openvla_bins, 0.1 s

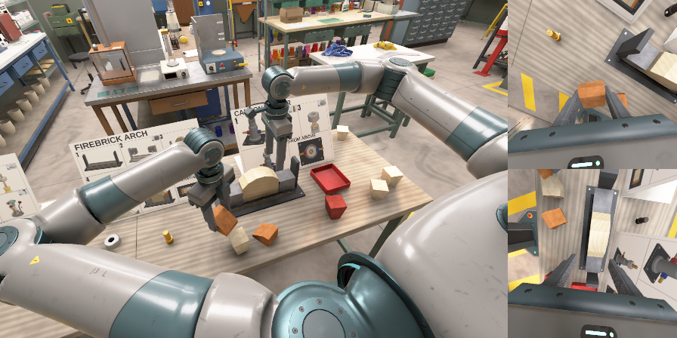R 69 -35 779, 3 73 68, -32 -64 70, 80. L -98 145 675, 4 74 68, 53 -59 61, 56. Base. Camera 693, -4 -74 -68

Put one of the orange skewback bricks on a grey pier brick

147 126 130 127 129 129 157 135 116 132 127 117 118 90 128 128 128
